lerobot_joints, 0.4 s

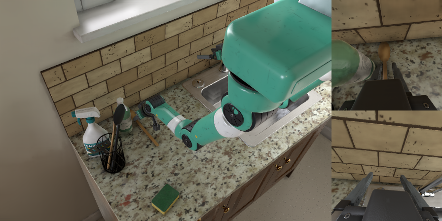R joints 0 13 100 0 -55 0, 535 -200 201, 84 0 -54, 0 -100 0, 80. L joints 1 22 63 -1 -51 0, 510 215 36, 56 3 -83, 2 -100 -2, 29. Torso joints 554. Base. Camera -240 612 1030, 53 -39 -75, -59 -81 0
{"right_j1.pos": 0.0, "right_j2.pos": 12.8, "right_j3.pos": 99.7, "right_j4.pos": 0.0, "right_j5.pos": -55.0, "right_j6.pos": 0.0, "right_grip.pos": 100, "left_j1.pos": 1.4, "left_j2.pos": 21.8, "left_j3.pos": 63.4, "left_j4.pos": -1.1, "left_j5.pos": -51.2, "left_j6.pos": 0.0, "left_grip.pos": 37, "t1.pos": 554.2, "forward.pos": 0.0, "left.pos": 0.0, "turn_left.pos": 0.0}

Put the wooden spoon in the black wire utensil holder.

{"right_j1.pos": 0.0, "right_j2.pos": 12.8, "right_j3.pos": 99.7, "right_j4.pos": 0.0, "right_j5.pos": -55.0, "right_j6.pos": 0.0, "right_grip.pos": 100, "left_j1.pos": 2.4, "left_j2.pos": 28.2, "left_j3.pos": 48.1, "left_j4.pos": -0.3, "left_j5.pos": -45.1, "left_j6.pos": -0.8, "left_grip.pos": 37, "t1.pos": 554.1, "forward.pos": -0.1, "left.pos": -0.1, "turn_left.pos": 0.0}
